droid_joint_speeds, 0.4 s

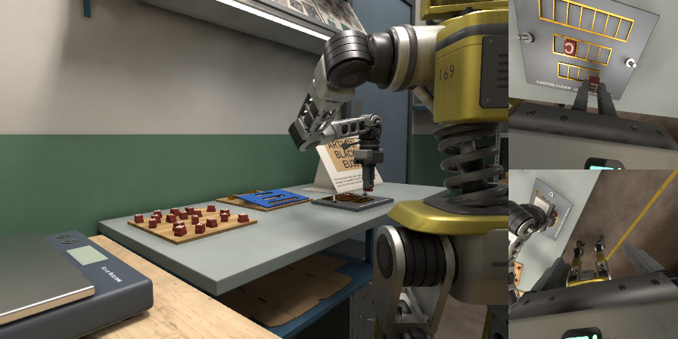R joints 107 35 -72 102 -69 113 -106, 382 -129 374, 0 0 -100, 0 -100 0, 110. L joints 60 14 -66 80 -122 99 100, 475 41 67, 0 0 -100, 67 -74 0, 17. Torso joints 481. Base. Camera -623 392 227, 99 4 -9, 4 -100 -2

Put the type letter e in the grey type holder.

[0.00, 0.00, 0.00, 0.00, 0.00, 0.00, 0.00, 0.00, -0.08, -0.01, -0.06, -0.09, -0.06, -0.14, -0.04, 0.91, 0.000, 0.000, 0.000, 0.000]
